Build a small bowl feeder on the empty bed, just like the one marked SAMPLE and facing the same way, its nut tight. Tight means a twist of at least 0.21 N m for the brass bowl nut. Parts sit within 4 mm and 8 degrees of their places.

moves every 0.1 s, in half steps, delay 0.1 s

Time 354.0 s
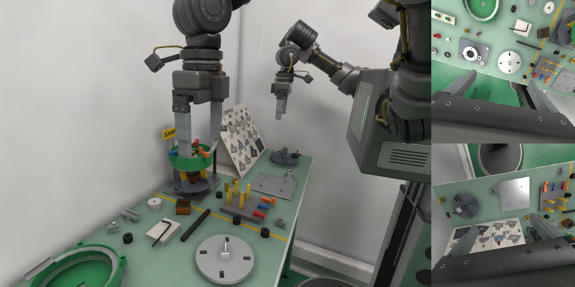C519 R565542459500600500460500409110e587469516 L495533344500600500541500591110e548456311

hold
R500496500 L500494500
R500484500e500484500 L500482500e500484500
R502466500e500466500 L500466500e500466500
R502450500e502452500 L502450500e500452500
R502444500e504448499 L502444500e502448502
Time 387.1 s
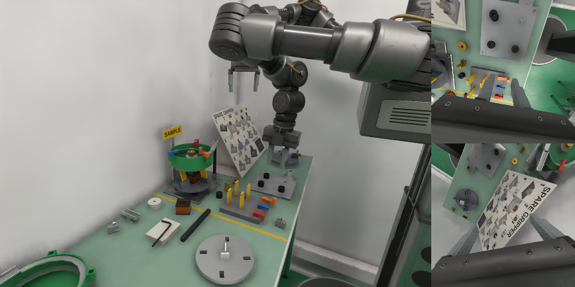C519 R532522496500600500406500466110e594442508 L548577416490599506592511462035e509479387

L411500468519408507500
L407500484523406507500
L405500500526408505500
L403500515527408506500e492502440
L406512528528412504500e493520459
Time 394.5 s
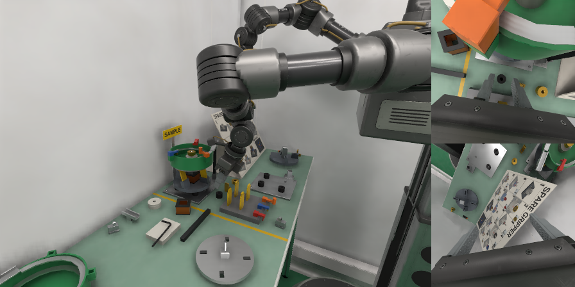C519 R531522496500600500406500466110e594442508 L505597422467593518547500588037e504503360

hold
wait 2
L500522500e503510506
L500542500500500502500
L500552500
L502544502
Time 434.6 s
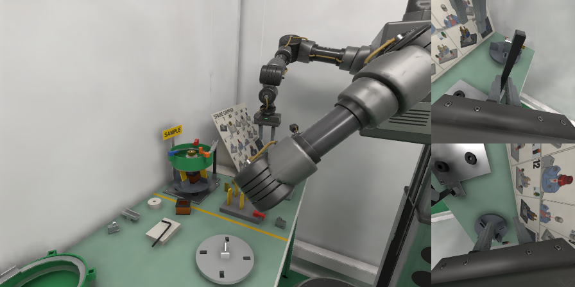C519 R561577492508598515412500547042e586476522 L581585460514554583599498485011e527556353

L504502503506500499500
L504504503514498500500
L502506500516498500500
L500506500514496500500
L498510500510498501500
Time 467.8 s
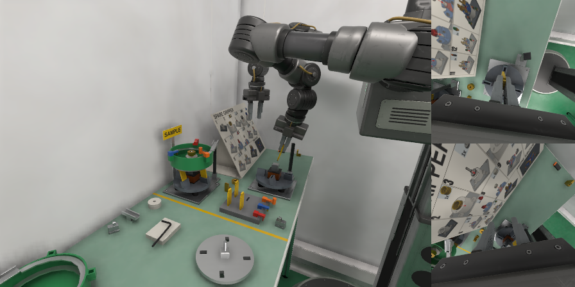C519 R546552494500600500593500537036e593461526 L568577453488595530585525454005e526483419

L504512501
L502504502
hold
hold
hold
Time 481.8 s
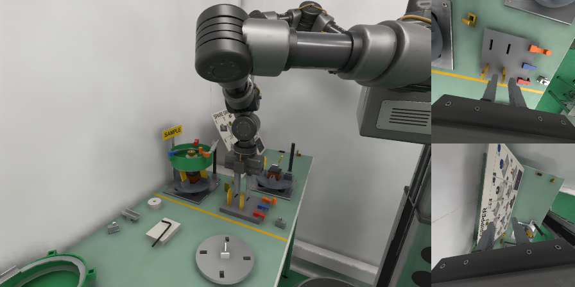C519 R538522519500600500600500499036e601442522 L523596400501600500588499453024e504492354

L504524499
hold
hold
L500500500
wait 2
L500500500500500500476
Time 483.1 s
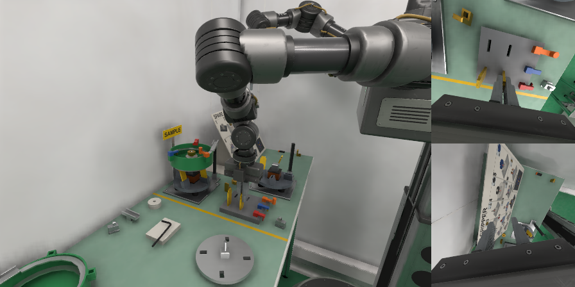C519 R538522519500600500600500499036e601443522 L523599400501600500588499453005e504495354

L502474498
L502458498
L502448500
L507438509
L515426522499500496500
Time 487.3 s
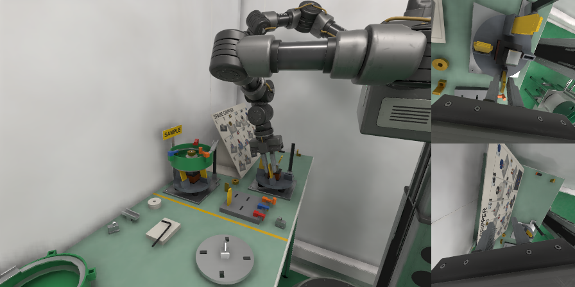C519 R538523519500600500600500499036e601443522 L553590432523597488586474455024e510492395

hold
L498486502
L493462507
L480442499502500502500
L464434483506500503500e490440456
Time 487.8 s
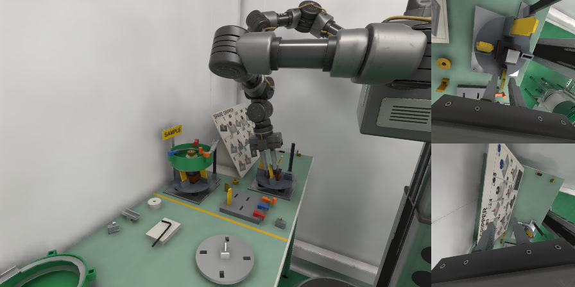C519 R538523519500600500600500499036e601443522 L551582433522597489586475455024e510487393

L441444460511500506500e479444418
L417462439517498506500e473460381
L401486426521498509500
L393508421525498509500
L399524426523498509500
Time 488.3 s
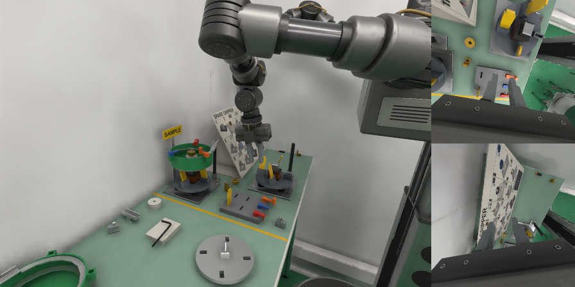C519 R538522519500600500600500499036e601443522 L529576417516599506587489453024e505480364

L406538431521498509500
L425540444517498508500
L443538456513498508500
L463528473509500505500
L480522485506500503500e505510478
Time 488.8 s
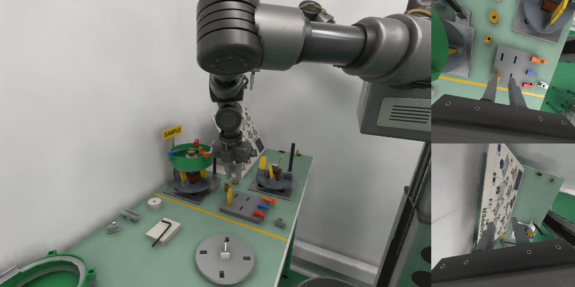C519 R538522519500600500600500499036e601443522 L515585405511598518588499453024e506488339

L489512492
hold
L500500500
hold
hold
L500522500500498500500
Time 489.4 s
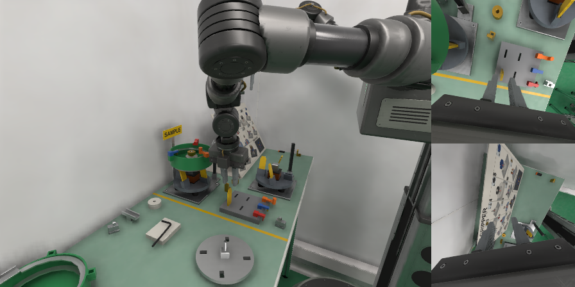C519 R538522519500600500600500499036e601443522 L514586404510598518588500453024e506488338

L500544502500496500500
L500554502
L499544504
L500534502
L500522500
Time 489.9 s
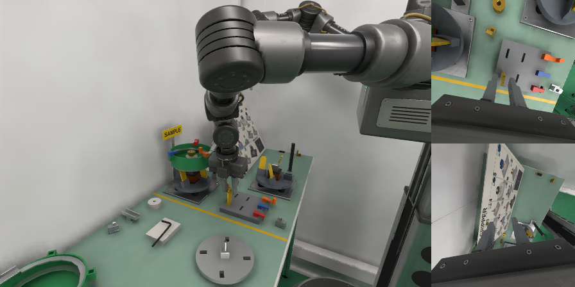C519 R538522519500600500600500499036e601443522 L513596405510598518589500455024e506495340

hold
L500502500
hold
hold
L500500500500498500476
hold
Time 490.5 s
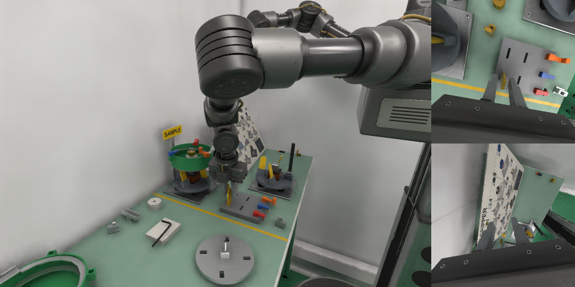C519 R538522519500600500600500499036e601443522 L513598405510598519589500455024e506496340

hold
hold
hold
hold
L500490500
L500474500
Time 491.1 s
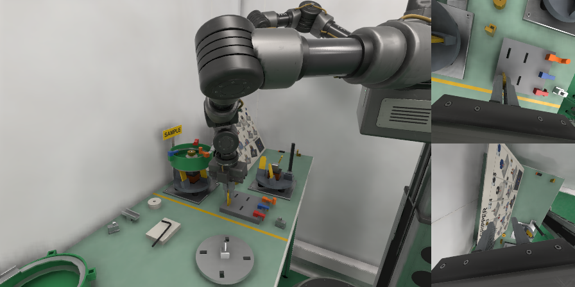C519 R538522519500600500600500499036e601443522 L513598405510598519590500455005e506496340

L500458500
L502450500
L518448500500510502500e501462494
L545450496502526502500e503464496
L578462492504546503500e502474500
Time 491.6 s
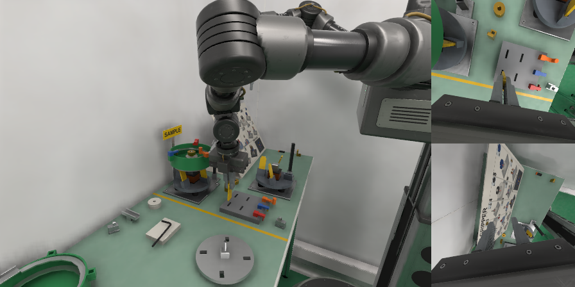C519 R538522519500600500600500499036e601443522 L517586405510598518586501449005e506488338

L608476490506564503500e499488508
L622488494506574503500e494498529
L623494504508578501500e491508549
L614496519510578501500e489512567
L606496536512580500500e490508589
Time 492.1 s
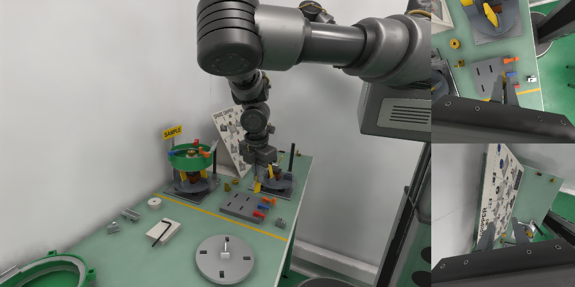C519 R538522519500600500600500499036e601443522 L545583405518597516542507409005e505488347

L595494557514580500500
L589492576516580500500
L579492587516574500500
L565492591516568500500
L550492579514556500500
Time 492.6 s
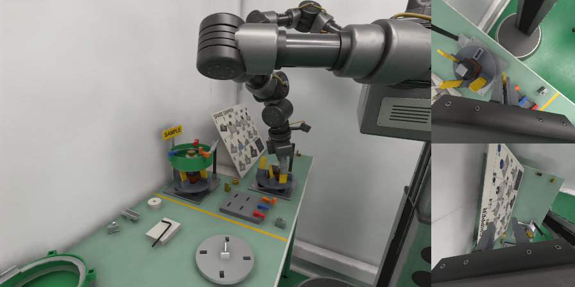C519 R538522519500600500600500499036e601443522 L564581421526596514483518403005e505490376

L536492563512542500500e521496573
L523494543508528499500
L512496528506518501500
L506496515504510501500
L503498506
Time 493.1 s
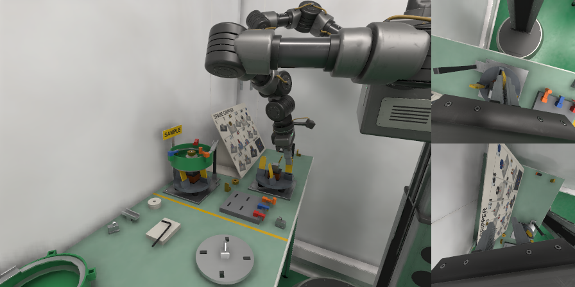C519 R538522519500600500600500499036e601443522 L571580434530595513455525414005e508490388

hold
hold
hold
L498506500500502500500
L498514502
L498516502
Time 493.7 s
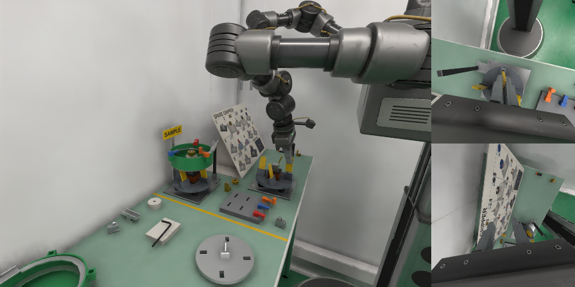C519 R538522519500600500600500499036e601443522 L571581435530595512454526415005e508491388

L500514502
L502512502
L502512502
L500510502500500500500
hold
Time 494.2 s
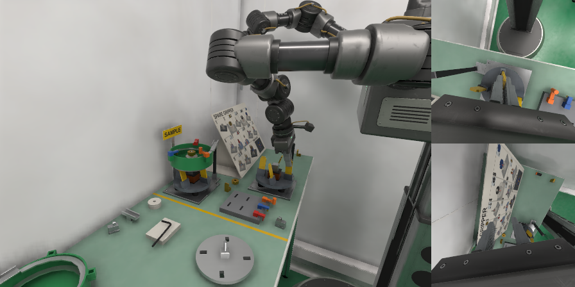C519 R538522519500600500600500499036e601443522 L571584435530594513454526415005e508494389

hold
hold
hold
L498510502
L499520504
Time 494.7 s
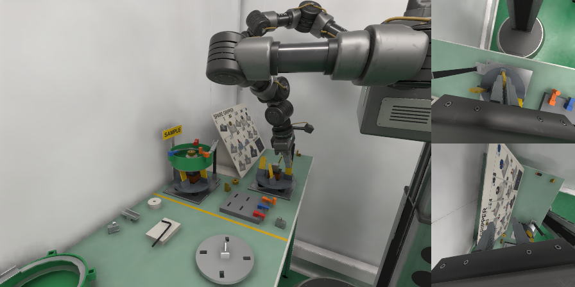C519 R538522519500600500600500499036e601443522 L571585435531594513454526415005e508494389

L501524504
L499520504
hold
L498506500
hold
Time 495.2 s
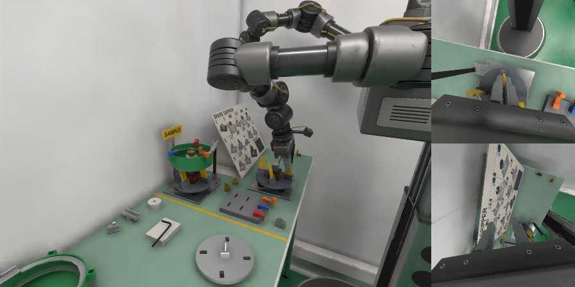C519 R538522519500600500600500499036e601443522 L571588436531594513454527415005e508497389

hold
L498506500500500502533
hold
hold
hold
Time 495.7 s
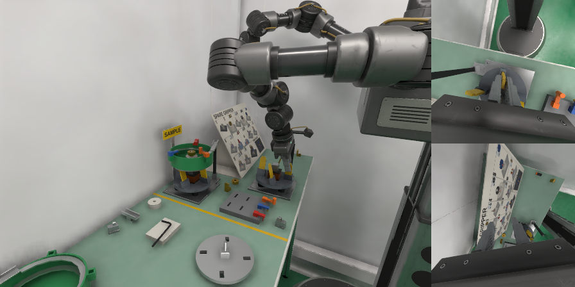C519 R538522519500600500600500499036e601443522 L571589436530594513454526415024e509498389

hold
L502500500
L500496500
L497476494
L490454485
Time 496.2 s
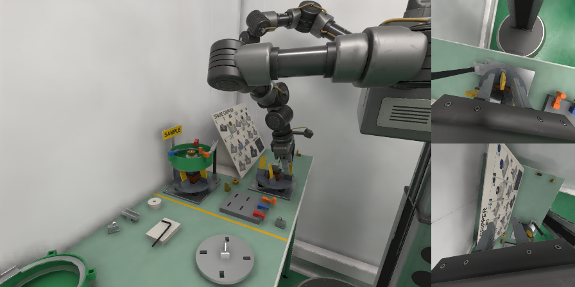C519 R538522519500600500600500499036e601443522 L571588436530595513454526415038e508497389

L474444466498496502500
L457450444494492503500e484442437
L438464421491486505500e482448411
L424480403491482507500e484458391
L417492394491480509500e488472377
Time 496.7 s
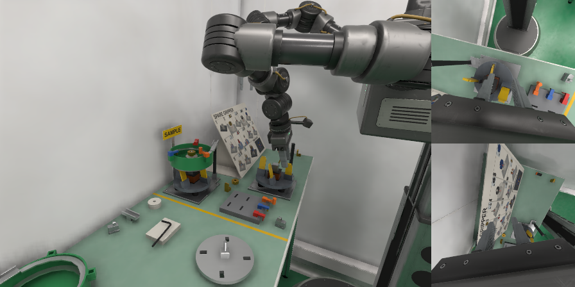C519 R538522519500600499600500499036e601443522 L560577421526596511461521410038e505484371

L415498394490480511500
L415502394490480511500
L417506396490480511500
L419510396490480511500
L419514396490480511500e525500386
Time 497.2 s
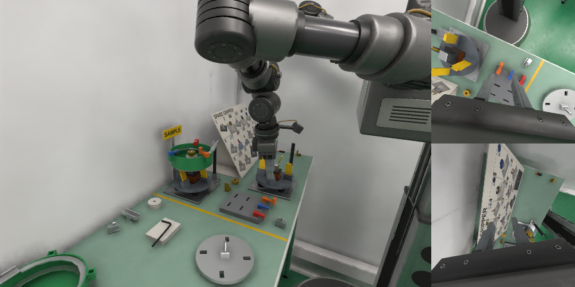C519 R538522519500600500600500499036e601443522 L539577395516598507476511404038e506482339

L419518396490480511500
L419522394492480511500e539524386
L419526394492480511500e543534389
L423528397492480511500
L426530405492482511500
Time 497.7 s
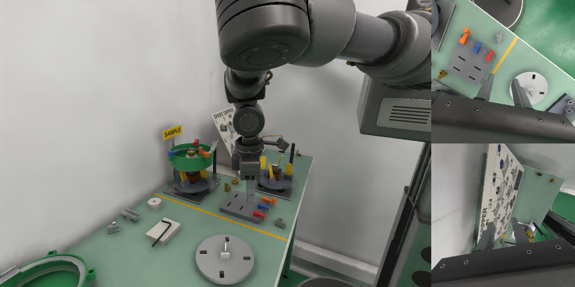C519 R538522519500600500600500499036e601442522 L522582371508600504490504401038e517487312

L434532417495484509500
L446530434497486510500
L460526452497490508500
L476518471497494506500
L484510482
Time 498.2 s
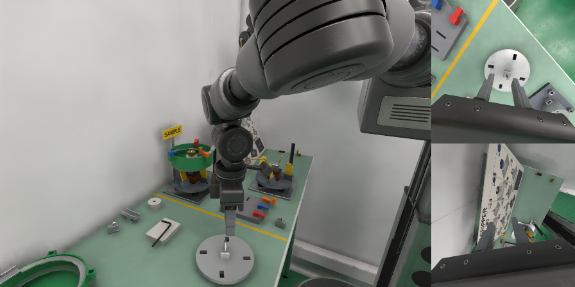C519 R538522519500600500600500499036e601442523 L508589354501600500502500400038e523491302

hold
L498502498
hold
hold
Re501506492 L502526500e497520504
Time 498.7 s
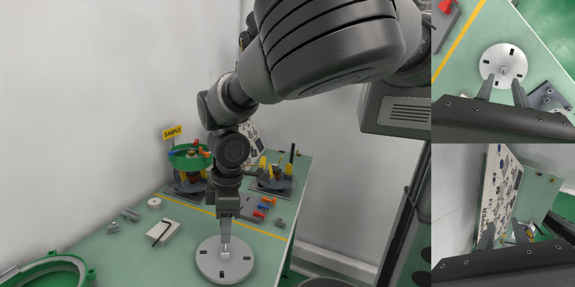C519 R538522519500600500600500499036e601442523 L507590352500600500503500400038e524491302

L502550500
L502564498
L500556498500498502500
L502546498
L502530500e500522502
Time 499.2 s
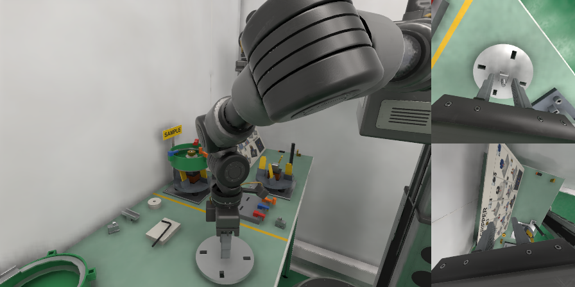C519 R538522519500600500600500499036e601443522 L507604352500600500503500400038e521498304

L502514502
hold
L500500500
hold
hold
L500498500500500500462
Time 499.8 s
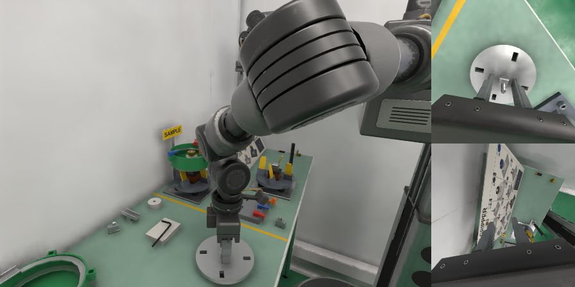C519 R538522519500600500600500499036e601443522 L508605352500600500504500400038e522500304

hold
hold
hold
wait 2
L502486500
L502460502
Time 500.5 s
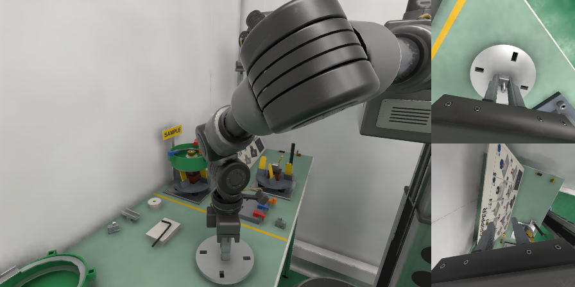C519 R538522519500600500600500499036e601443522 L508605352500600500503500400020e522500304

L505424511500502500500
L513390526500504500500
L525374540500506500500
L530374550500508500500e490446517
L538392564500510500500e476436541
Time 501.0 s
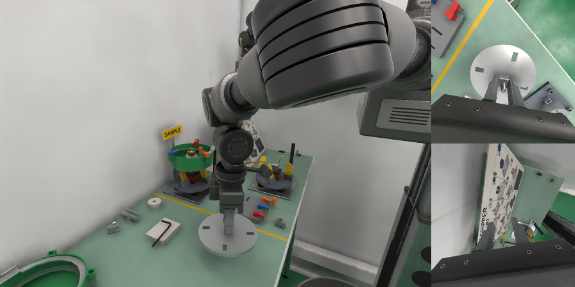C519 R538522519500600500600500499036e601443522 L511583357499600500501500400020e523491303

L546414581500514500500e463426568
L556444596500516498500e453428599
L564470609500518498500e447446626
L570490614498520498500e448466650
L573500617500520500500e455478659
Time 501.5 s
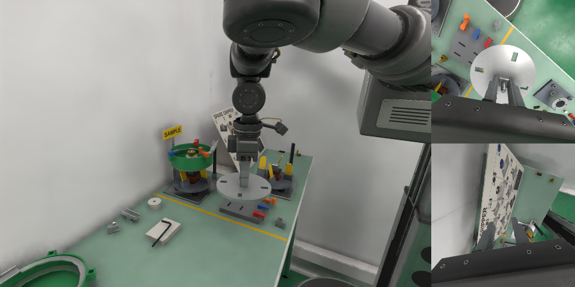C519 R538522519500600500600500499036e601443522 L523568379500600500488500401020e511476328

L573500619500520500500e464482665
L571498616502518498500e484486665
L569496618500520498500e496486665
L571496618500520500500e510492667
L571496616500520500500e523494658
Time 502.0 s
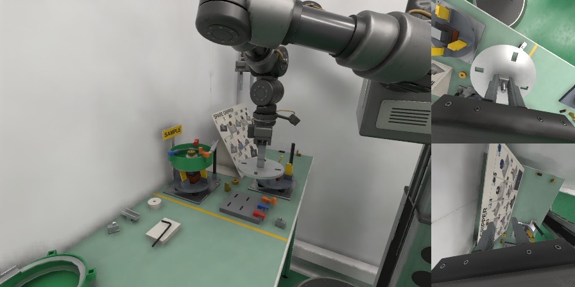C519 R538522519500600500600500499036e601443522 L539569408500600500472500404020e506473369

L572498614502518500500e533498646
L568506608502518500500e539506632
L564518599502518500500e543516621
L553528584500514500500e543524603
L538528564500510500500e533526573
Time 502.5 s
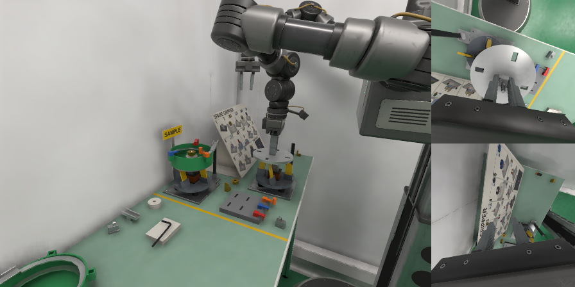C519 R538522519500600500600500499036e601443522 L556571435500600500457500410020e515476402

L523522541500506498500e519522541
L513514526502504498500e513514524
L504506513502502500500
hold
L500498500
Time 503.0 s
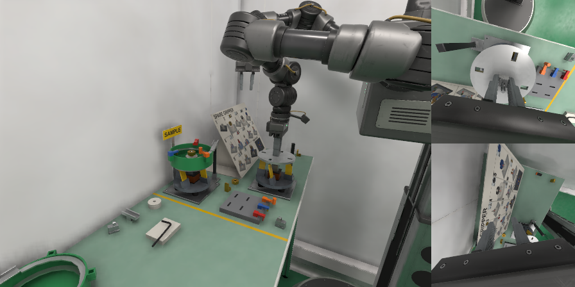C519 R538522519500600500600500499036e601443522 L560576443500600500453500412020e518479409

hold
hold
L502504498
L502512498
L502514500500502500500
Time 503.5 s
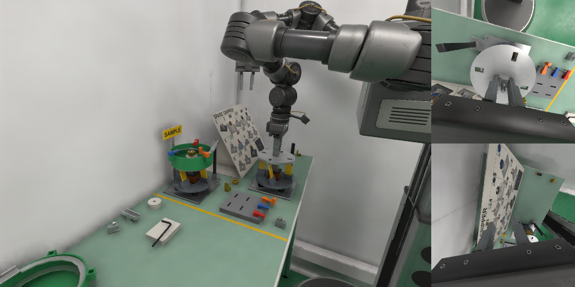C519 R538522519500600500600500499036e601443522 L560577443500600500453500412020e518481409

L498506502
L498500500
L498498498
L503498496
L503498496
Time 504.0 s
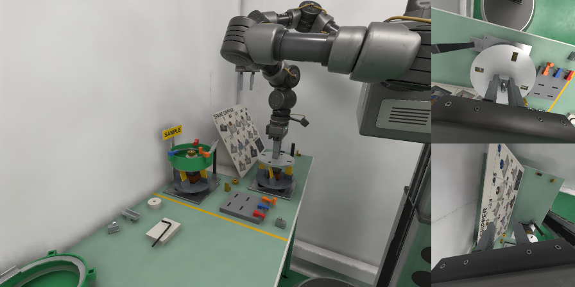C519 R538522519500600500600500499036e601443522 L560579443500600500452500412020e518482409

L504500497
L504500499
L504500501
L501498504
L499498504
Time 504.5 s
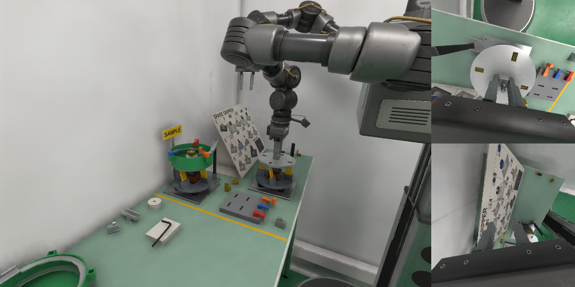C519 R538523519500600500600500499036e601443522 L561579443500600500452500412020e519482410

L498498502
L496498499
L496498497
L501502496
L503504496
